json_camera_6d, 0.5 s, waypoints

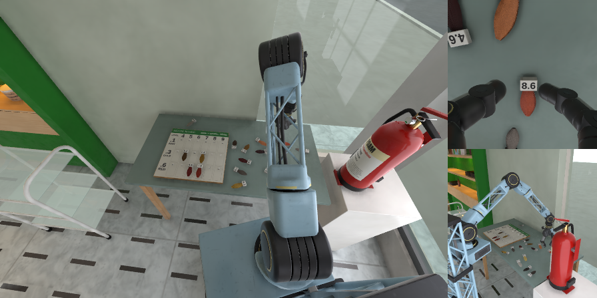R 347 -83 1146, 0 63 78, 30 -74 60, 38, tips 0 -32 175, 30 124 157, 0 30 178, -30 125 157. Camera 916, 0 -62 -78
{"arm": {"position": [0.347, -0.083, 1.146], "rotation": [-0.954, -0.234, 0.188, 0.300, -0.741, 0.601], "gripper": 0.038, "thumb": [0.000, -0.032, 0.175], "index": [0.030, 0.124, 0.157], "middle": [0.000, 0.030, 0.178], "ring": [-0.030, 0.125, 0.157]}}

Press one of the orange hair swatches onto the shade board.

{"arm": {"position": [0.369, -0.085, 1.150], "rotation": [-0.970, -0.193, 0.150, 0.244, -0.759, 0.604], "gripper": 0.038, "thumb": [0.000, -0.031, 0.175], "index": [0.030, 0.124, 0.157], "middle": [0.000, 0.030, 0.178], "ring": [-0.030, 0.124, 0.157]}}
